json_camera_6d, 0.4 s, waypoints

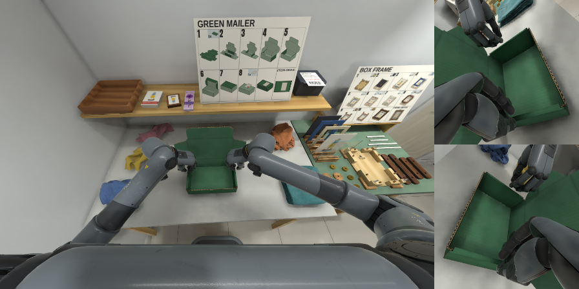R 88 108 682, 17 54 82, -94 -15 29, 4, tips 17 36 124, 24 57 124, 6 57 124, -14 58 121. L -140 116 677, -17 56 81, -92 22 -34, 3, tips 17 -37 123, 24 -57 125, 6 -57 124, -14 -58 121. Base. Head 0 53. Camera 715, 0 -60 -80
{"right": {"position": [0.088, 0.108, 0.682], "rotation": [-0.284, 0.826, -0.487, -0.944, -0.153, 0.291], "gripper": 0.004, "thumb": [0.017, 0.036, 0.124], "index": [0.024, 0.057, 0.124], "middle": [0.006, 0.057, 0.124], "ring": [-0.014, 0.058, 0.121]}, "left": {"position": [-0.140, 0.116, 0.677], "rotation": [0.364, 0.801, -0.475, -0.916, 0.217, -0.337], "gripper": 0.003, "thumb": [0.017, -0.037, 0.123], "index": [0.024, -0.057, 0.125], "middle": [0.006, -0.057, 0.124], "ring": [-0.014, -0.058, 0.121]}, "base": [0.000, 0.000, 0.000], "head": [0.000, 0.926]}

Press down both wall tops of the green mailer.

{"right": {"position": [0.087, 0.117, 0.695], "rotation": [-0.284, 0.826, -0.487, -0.944, -0.153, 0.291], "gripper": 0.000, "thumb": [0.017, 0.044, 0.123], "index": [0.024, 0.053, 0.124], "middle": [0.006, 0.052, 0.124], "ring": [-0.013, 0.052, 0.121]}, "left": {"position": [-0.140, 0.128, 0.690], "rotation": [0.364, 0.801, -0.475, -0.916, 0.217, -0.337], "gripper": 0.000, "thumb": [0.017, -0.041, 0.123], "index": [0.024, -0.052, 0.125], "middle": [0.006, -0.052, 0.124], "ring": [-0.013, -0.052, 0.121]}, "base": [0.000, 0.000, 0.000], "head": [0.000, 0.926]}
